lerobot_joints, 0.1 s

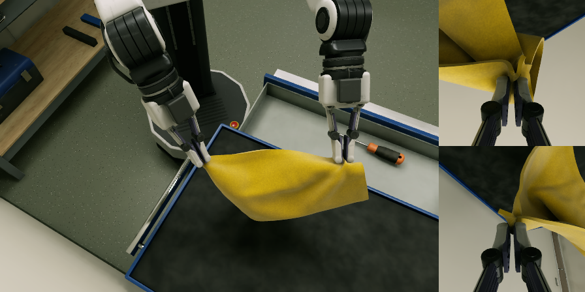R joints 128 -9 42 16 -53 -17, 810 -101 1240, 52 20 -83, -35 94 1, 3. L joints 122 -7 37 14 -36 -20, 882 136 1240, 74 -18 -65, 30 95 9, 5. Torso joints 700. Camera 1087 -117 1766, -47 9 -88, 28 96 -5
{"right_j1.pos": 128.3, "right_j2.pos": -9.5, "right_j3.pos": 41.8, "right_j4.pos": 15.6, "right_j5.pos": -53.4, "right_j6.pos": -16.7, "right_grip.pos": 3, "left_j1.pos": 122.0, "left_j2.pos": -6.6, "left_j3.pos": 36.7, "left_j4.pos": 13.8, "left_j5.pos": -36.3, "left_j6.pos": -20.1, "left_grip.pos": 5, "t1.pos": 699.7}

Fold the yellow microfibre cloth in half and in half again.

{"right_j1.pos": 129.9, "right_j2.pos": -8.2, "right_j3.pos": 39.3, "right_j4.pos": 17.0, "right_j5.pos": -52.0, "right_j6.pos": -18.0, "right_grip.pos": 0, "left_j1.pos": 123.8, "left_j2.pos": -6.0, "left_j3.pos": 36.6, "left_j4.pos": 19.9, "left_j5.pos": -31.0, "left_j6.pos": -24.6, "left_grip.pos": 4, "t1.pos": 699.6}
